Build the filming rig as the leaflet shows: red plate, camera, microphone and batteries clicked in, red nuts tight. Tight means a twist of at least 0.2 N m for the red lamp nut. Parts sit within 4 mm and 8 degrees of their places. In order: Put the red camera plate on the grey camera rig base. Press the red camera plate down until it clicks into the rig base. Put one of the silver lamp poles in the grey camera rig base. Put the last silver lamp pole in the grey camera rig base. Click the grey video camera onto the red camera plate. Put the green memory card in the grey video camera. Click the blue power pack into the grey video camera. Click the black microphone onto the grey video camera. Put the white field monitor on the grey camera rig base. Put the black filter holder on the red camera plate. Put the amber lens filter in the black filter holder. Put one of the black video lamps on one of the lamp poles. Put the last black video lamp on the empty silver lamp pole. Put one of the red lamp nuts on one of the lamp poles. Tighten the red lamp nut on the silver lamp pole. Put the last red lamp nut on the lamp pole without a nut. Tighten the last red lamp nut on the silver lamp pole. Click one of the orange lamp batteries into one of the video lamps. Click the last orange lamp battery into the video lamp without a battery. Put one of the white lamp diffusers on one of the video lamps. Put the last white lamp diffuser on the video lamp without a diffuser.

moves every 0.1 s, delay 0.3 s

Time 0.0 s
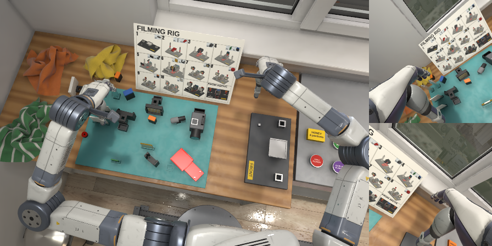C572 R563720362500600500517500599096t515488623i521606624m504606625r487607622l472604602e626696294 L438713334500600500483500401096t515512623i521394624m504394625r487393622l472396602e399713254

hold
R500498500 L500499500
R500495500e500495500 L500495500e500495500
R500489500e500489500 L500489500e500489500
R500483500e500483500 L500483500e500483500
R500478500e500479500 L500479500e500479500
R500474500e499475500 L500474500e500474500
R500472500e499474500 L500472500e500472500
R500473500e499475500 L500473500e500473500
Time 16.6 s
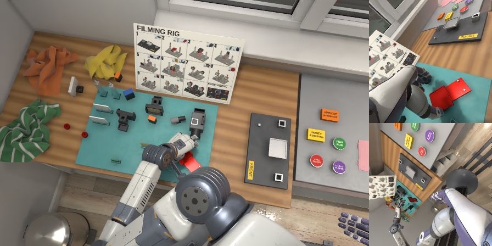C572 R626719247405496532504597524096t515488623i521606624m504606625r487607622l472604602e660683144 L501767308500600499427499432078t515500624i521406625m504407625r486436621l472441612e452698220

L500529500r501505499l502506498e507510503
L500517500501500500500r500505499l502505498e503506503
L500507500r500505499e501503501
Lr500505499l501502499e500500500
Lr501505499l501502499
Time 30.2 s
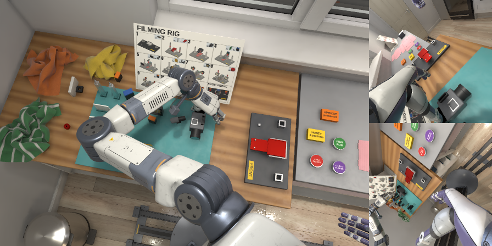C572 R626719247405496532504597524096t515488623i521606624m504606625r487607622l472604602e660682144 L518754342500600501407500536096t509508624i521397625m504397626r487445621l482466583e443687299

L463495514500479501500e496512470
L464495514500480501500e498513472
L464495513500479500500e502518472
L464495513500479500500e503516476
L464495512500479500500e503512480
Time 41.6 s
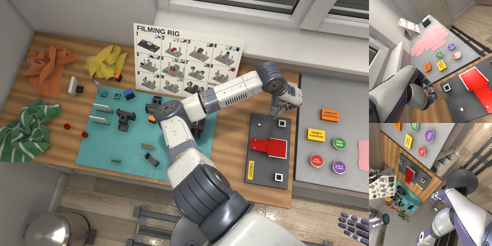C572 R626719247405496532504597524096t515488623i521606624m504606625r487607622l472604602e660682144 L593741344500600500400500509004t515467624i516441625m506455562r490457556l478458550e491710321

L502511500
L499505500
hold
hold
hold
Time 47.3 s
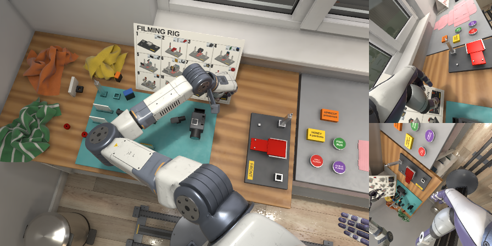C572 R626719247405496532504597524096t515488623i521606624m504606625r487607622l472604602e660682144 L533739355502600501409502459018t515476624i515430625m506457574r490460566l479461559e446695295

L438501512499485501500
L438501512499485501500
L439501512500484501500
L440500511500484500500
L441498512500485500500e501506484
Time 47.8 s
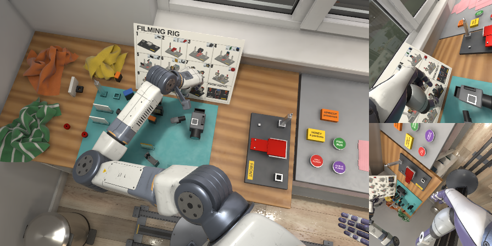C572 R626719247405496532504597524096t515488623i521606624m504606625r487607622l472604602e660682144 L504739360501600501422502438018t515476624i515430625m506457574r490460566l479461559e440697277

L440498513500485501500e505510490
L441499513500485501500e505508494
L440500513500485501500
L439500513500485501500
L439500512500485501500
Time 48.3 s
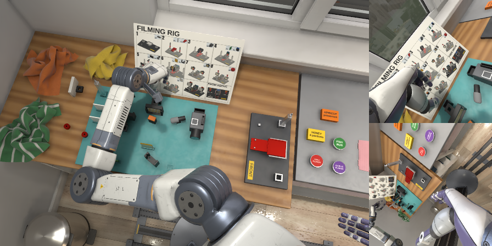C572 R626719247405496532504597524096t515488623i521606624m504606625r487607622l472604602e660682144 L475738365501600501440501420018t515476624i515430625m506457574r490460566l479461559e440699268

L440500511500485501500
L440500511500485500500
L442500511500485500500
L441500512500485501500
L441501512500486501500
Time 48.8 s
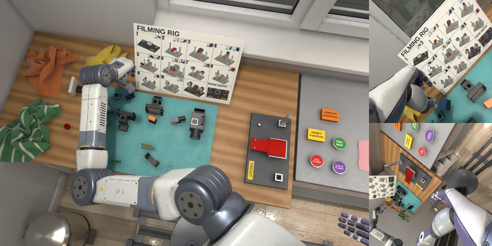C572 R626719247405496532504597524096t515488623i521606624m504606625r487607622l472604602e660682144 L445738371500600501462501408018t515476624i515430625m506457574r490460566l479461559e440698268

L447506512500489501500
L458511510500493501500
L475514506
L490513502
L498509500
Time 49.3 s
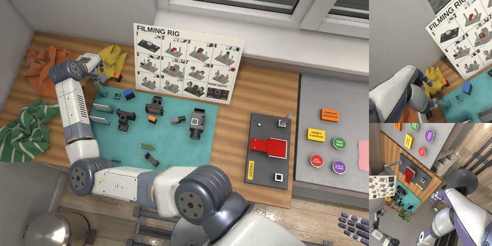C572 R626719247405496532504597524096t515488623i521606624m504606625r487607622l472604602e660682144 L415740376500600500485500401018t515476624i515430625m506457574r490460566l479461559e439694278

hold
hold
hold
L500511501500501500500t500502500i500498500
L499522501500502500500
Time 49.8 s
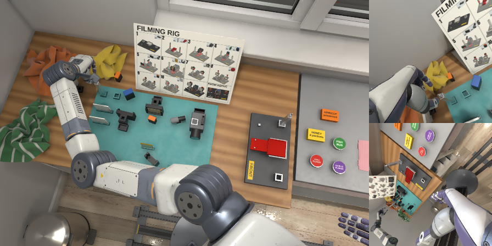C572 R626719247405496532504597524096t515488623i521606624m504606625r487607622l472604602e660682144 L411744377500600500486500401018t515476624i515430625m506457574r490460566l479461559e440695280

L499532501
L500534501500502500500
L501530500
L500521500
L500511499
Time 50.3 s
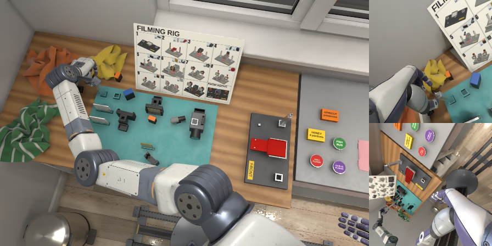C572 R626719247405496532504597524096t515488623i521606624m504606625r487607622l472604602e660682144 L410751377500600500485500401020t515478624i515429625m506456574r490460566l479461559e441697282

hold
hold
hold
hold
Lt500494500i500505500
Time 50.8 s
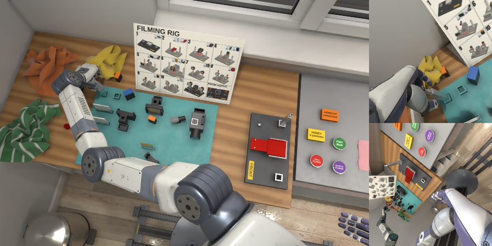C572 R626719247405496532504597524096t515488623i521606624m504606625r487607622l472604602e660682144 L411760377500600500483500401020t515478624i515429625m506456574r490460566l479461559e444700284

hold
Li500505500
Lt500496500i500505500
Lt500496500i500505500
Lt500496500i500505500
Lt500496500i500505500
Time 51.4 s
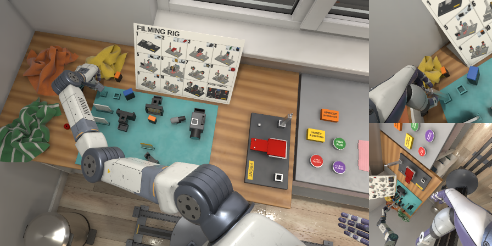C572 R626719247405496532504597524096t515488623i521606624m504606625r487607622l472604602e660682144 L411760377500600500483500401012t515472624i515433625m506456574r490460566l479461559e444700284

Lt500496500i501505500
Lt500501500i501506500
Lt500495498i501505498
Lt501489496i501509496m500500497r500500497l500500498
Lt502483495i502512495l501500497
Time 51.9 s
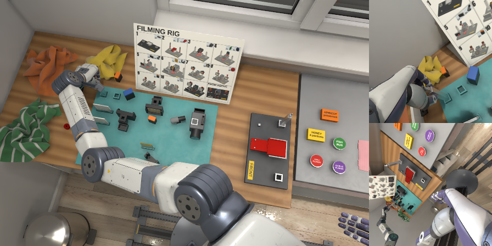C572 R626719247405496532504597524096t515488623i521606624m504606625r487607622l472604602e660682144 L411760377500600500484500401005t515468625i516440626m506456574r490460566l479461559e444699284

Lm500500497r500500497
Lt501486496m500500497r500500497l501499498
L500499500t501487496m500500497r500500497l501500498
Li502514495m500500497l500500498
Lm500500497r500500497l500500498
